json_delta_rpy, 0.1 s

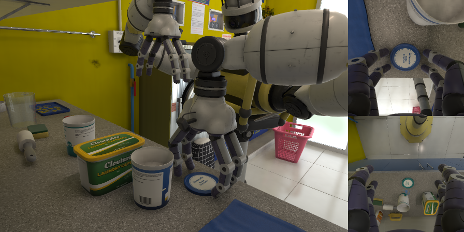R 467 0 262, 0 0 -100, -39 92 0, 202, tips 29 -117 235, 29 116 235, -29 116 235, -29 -116 235. L 498 439 29, 0 0 -100, 39 -92 0, 108, tips 29 67 235, 29 -66 235, -29 -67 235, -29 67 235. Camera 818 938 382, -39 -87 -29, -92 40 4

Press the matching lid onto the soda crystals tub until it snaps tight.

{"left": {"grip": 0.54}}
